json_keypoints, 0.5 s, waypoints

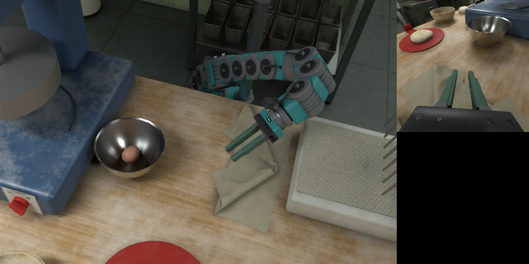R 629 211 950, 57 -62 -54, -79 -59 -15, 26. Camera 1330 273 1878, -62 -14 -77, -28 96 5
{"arm": {"points": [560.5, 285.4, 1015.0, 646.8, 224.4, 953.7, 610.3, 197.2, 946.7]}}

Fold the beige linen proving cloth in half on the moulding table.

{"arm": {"points": [588.0, 245.0, 1002.8, 667.5, 201.4, 920.9, 634.1, 169.7, 918.3]}}
